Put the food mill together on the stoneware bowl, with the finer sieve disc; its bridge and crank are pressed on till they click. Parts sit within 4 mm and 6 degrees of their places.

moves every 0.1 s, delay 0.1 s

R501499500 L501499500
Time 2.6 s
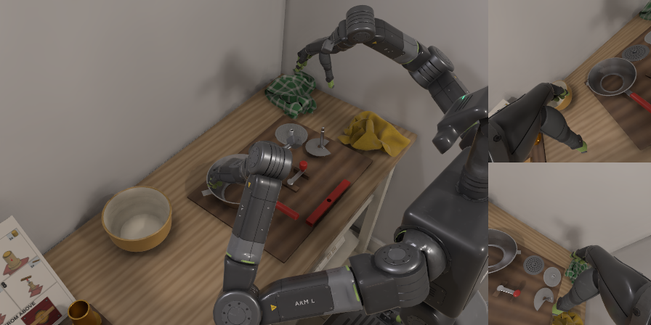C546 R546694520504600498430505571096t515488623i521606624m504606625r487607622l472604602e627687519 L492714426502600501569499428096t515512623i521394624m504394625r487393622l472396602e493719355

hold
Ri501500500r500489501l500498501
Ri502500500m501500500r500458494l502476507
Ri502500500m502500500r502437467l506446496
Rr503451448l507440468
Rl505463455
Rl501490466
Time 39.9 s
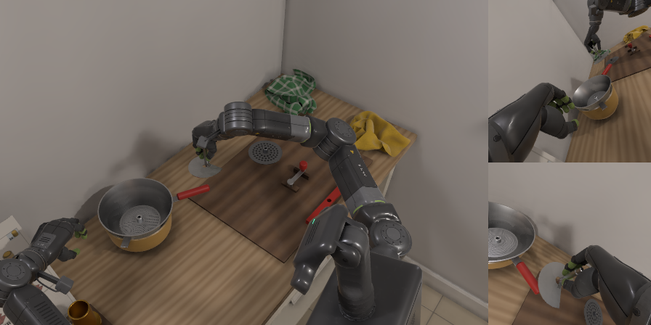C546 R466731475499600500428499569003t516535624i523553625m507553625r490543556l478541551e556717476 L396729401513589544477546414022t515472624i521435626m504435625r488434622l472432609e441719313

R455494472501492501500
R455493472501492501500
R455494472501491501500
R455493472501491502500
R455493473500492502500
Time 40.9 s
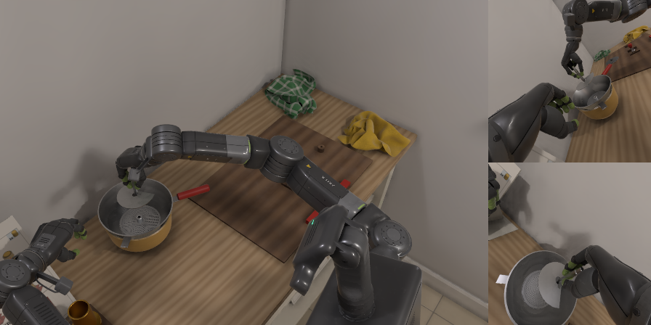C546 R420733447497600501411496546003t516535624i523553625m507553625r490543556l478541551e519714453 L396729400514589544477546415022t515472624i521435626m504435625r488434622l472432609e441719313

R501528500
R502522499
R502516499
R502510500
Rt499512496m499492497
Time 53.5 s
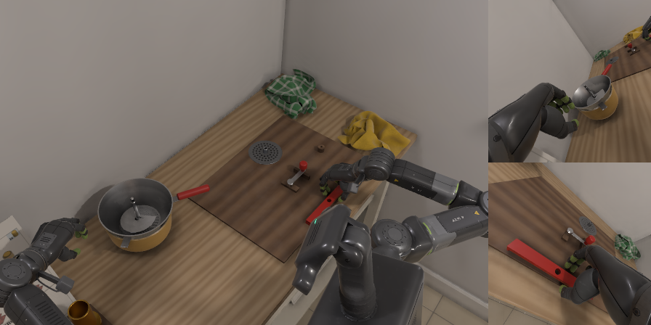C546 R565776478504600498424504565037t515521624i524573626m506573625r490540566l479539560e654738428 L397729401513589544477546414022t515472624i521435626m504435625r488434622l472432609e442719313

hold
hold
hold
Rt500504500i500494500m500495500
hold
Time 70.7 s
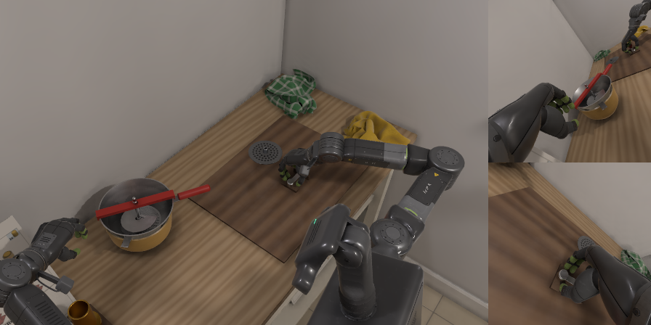C546 R534775493504600498424504564029t515525624i524569625m507569625r490540566l479539559e631730462 L396729401513589544477546414022t515472624i521435626m504435625r488434622l472432609e442719313

Ri500496500m500495500
Rt500504500i500496500m500495500
Rt499504500i500496500m500495500
Rt499504500i500496500m500495500
Rt500504500i500495500m500495500
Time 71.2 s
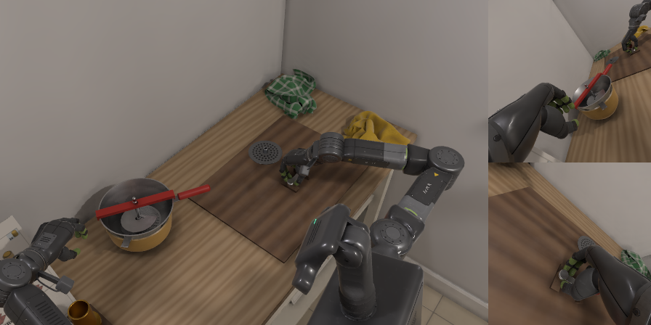C546 R534775493504600498424504564017t515530624i524563625m507561625r490540566l479539559e631730462 L396729401513589544477546414022t515472624i521435626m504435625r488434622l472432609e442719313

Rt500499500i499500500m500495500
Rt500504499i499498499m499499499
Rt501513496i499495498m499496497r500500498l500500498
Rt502522493i499490497m499492496r500500497
Rt503523491i498489496m499490495r500500497l501500497
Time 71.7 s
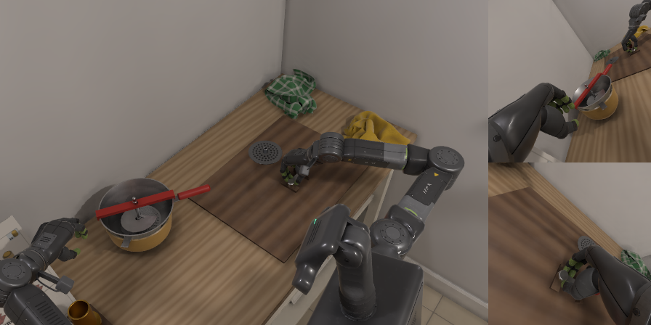C546 R534775493504600498424504564012t515532624i524560625m506558625r490540566l478539559e631730462 L396729401513589544477546414022t515472624i521435626m504435625r488434622l472432609e442719313

Rt502522492r500500497
R500495499i498489496m500489495r500500497l501501498
R501482499r500500497l501501498
R501466499500499500500r500500497l500500498
R500453499l500500498
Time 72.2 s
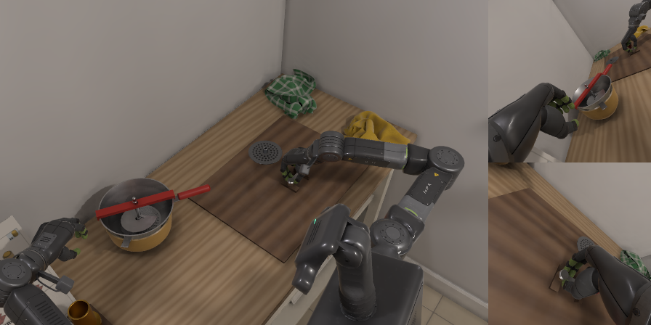C546 R534772493504600498424504564010t514534624i523560625m507558625r490540561l479540555e631730462 L396729401513589544477546414022t515472624i521435626m504435625r488434622l472432609e442719313

R497446499r500501497l500500498e486500512
R492445497501499500500e478498516
R485447494t503521492l500501498
R473458488501498499500r499501499
R460469483501498499500
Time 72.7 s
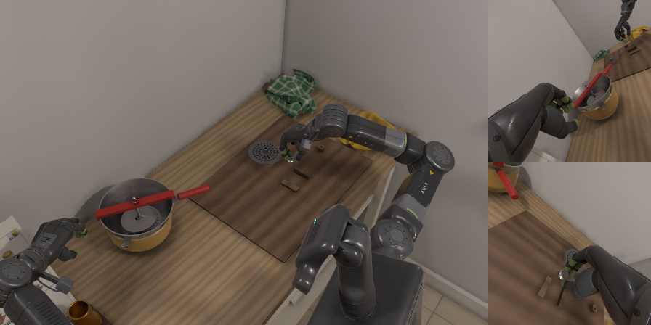C546 R531747492504600499422503563010t514534624i523559625m507558625r490541557l479540552e623728467 L397729401513589544477546414022t515472624i521435626m504435625r488434622l472432609e442719313

R452482480502498499500
R450489479502498500500r500501499l500501499
R448492478501498500500
R446492479501498500500
R446491480502498500500
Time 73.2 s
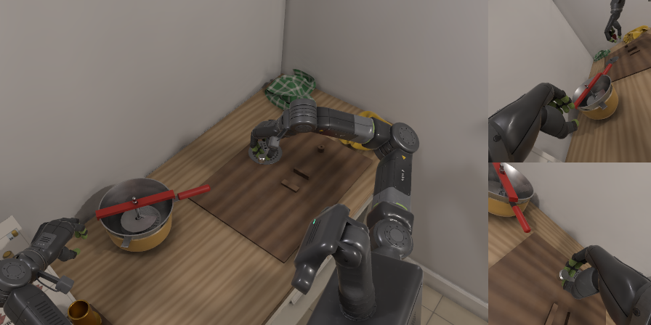C546 R507737483505600501420503560010t515534624i523559625m507558625r490542556l478542551e598720478 L396729401513589544477546414022t515472624i521435626m504435625r488434622l472432609e442719313

R446490480502497500500e446484503
R448490480e447482498
R450490479502498500500
R449490478502497500500
R449491478
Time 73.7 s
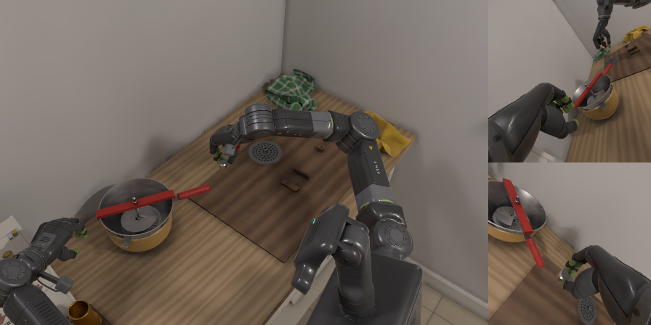C546 R476733472506600504418503557010t515534624i523559625m507558625r490543556l478542550e565711477 L396729401513589544477546414022t515472624i521435626m504435625r488434622l472432609e442719313

R449493478501498501500
R449494478502498501500
R450493480502497500500
R450492481502497500500
R449491481
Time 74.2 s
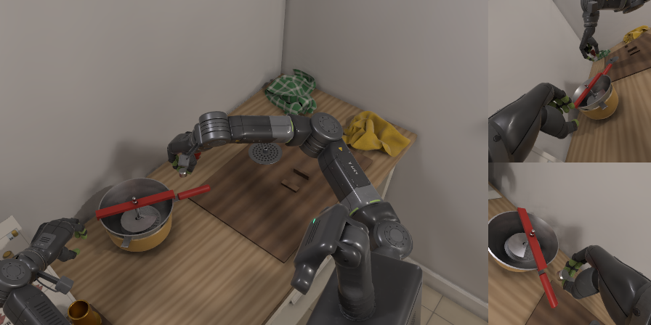C546 R452730462506600506415502553010t515534624i523559625m507558625r490543556l478542550e544707469 L396729401513589544477546414022t515472624i521435626m504435625r488434622l472432609e442719313

R448491481502498501500
R449493481502498501500
R453497482502498501500
R470508488
R488518495501499501500
